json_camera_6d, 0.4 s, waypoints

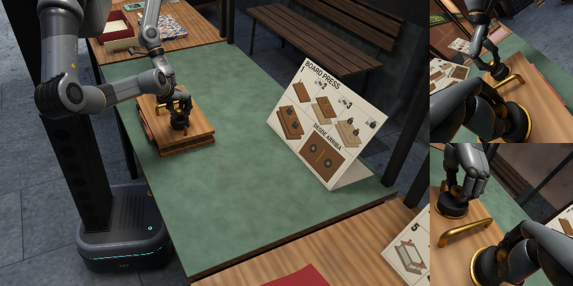R -137 -112 1336, 1 76 65, 68 -48 55, 10, tips 16 32 123, 25 59 124, 6 59 124, -13 53 121. L -211 -219 1465, 1 77 64, -57 -52 63, 9, tips 18 -33 123, 25 -62 124, 6 -56 124, -13 -54 121. Base. Camera 899, -1 -76 -65
{"right": {"position": [-0.137, -0.112, 1.336], "rotation": [-0.730, -0.440, 0.523, 0.683, -0.484, 0.547], "gripper": 0.010, "thumb": [0.016, 0.032, 0.123], "index": [0.025, 0.059, 0.124], "middle": [0.006, 0.059, 0.124], "ring": [-0.013, 0.053, 0.121]}, "left": {"position": [-0.211, -0.219, 1.465], "rotation": [-0.820, 0.377, -0.431, -0.573, -0.521, 0.633], "gripper": 0.009, "thumb": [0.018, -0.033, 0.123], "index": [0.025, -0.062, 0.124], "middle": [0.006, -0.056, 0.124], "ring": [-0.013, -0.054, 0.121]}, "base": [0.000, 0.000, 0.000]}

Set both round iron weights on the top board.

{"right": {"position": [-0.137, -0.115, 1.334], "rotation": [-0.723, -0.443, 0.531, 0.691, -0.474, 0.545], "gripper": 0.001, "thumb": [0.020, 0.063, 0.110], "index": [0.023, 0.039, 0.116], "middle": [0.006, 0.045, 0.117], "ring": [-0.013, 0.054, 0.121]}, "left": {"position": [-0.211, -0.222, 1.463], "rotation": [-0.810, 0.386, -0.442, -0.586, -0.519, 0.622], "gripper": 0.000, "thumb": [0.022, -0.064, 0.109], "index": [0.023, -0.040, 0.115], "middle": [0.006, -0.047, 0.120], "ring": [-0.014, -0.055, 0.121]}, "base": [0.000, 0.000, 0.001]}
